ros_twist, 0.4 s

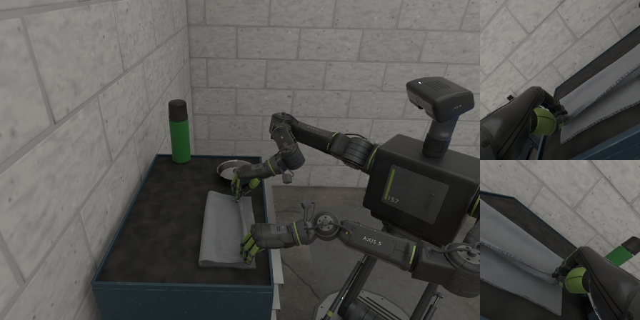R 419 -434 37, 26 -26 -93, 66 -65 37, 0, tips 11 46 124, 23 51 126, 7 53 127, -13 47 122, -28 49 109. L 585 -232 38, 37 -37 -85, -61 60 -52, 0, tips 18 -41 125, 23 -56 127, 7 -50 127, -13 -47 122, -28 -49 109. Camera 1040 188 673, -61 -62 -49, -72 70 2

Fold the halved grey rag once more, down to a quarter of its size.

right_twist: {linear: {x: 0.000, y: 0.000, z: 0.000}, angular: {x: 0.00, y: 0.00, z: 0.00}}
right_gripper: {position: 0.004}
right_thumb: {thumb_x: -0.011, thumb_y: -0.108, thumb_z: 0.046}
right_index: {index_x: 0.007, index_y: 0.082, index_z: 0.025}
right_middle: {middle_x: -0.002, middle_y: 0.059, middle_z: 0.014}
right_ring: {ring_x: 0.000, ring_y: 0.038, ring_z: 0.000}
right_little: {little_x: -0.003, little_y: 0.042, little_z: 0.002}
left_twist: {linear: {x: 0.000, y: 0.000, z: 0.000}, angular: {x: 0.00, y: 0.00, z: 0.00}}
left_gripper: {position: 0.003}
left_thumb: {thumb_x: -0.011, thumb_y: 0.105, thumb_z: 0.044}
left_index: {index_x: 0.004, index_y: -0.075, index_z: 0.024}
left_middle: {middle_x: -0.003, middle_y: -0.062, middle_z: 0.014}
left_ring: {ring_x: -0.001, ring_y: -0.044, ring_z: 0.002}
left_little: {little_x: -0.002, little_y: -0.043, little_z: 0.003}
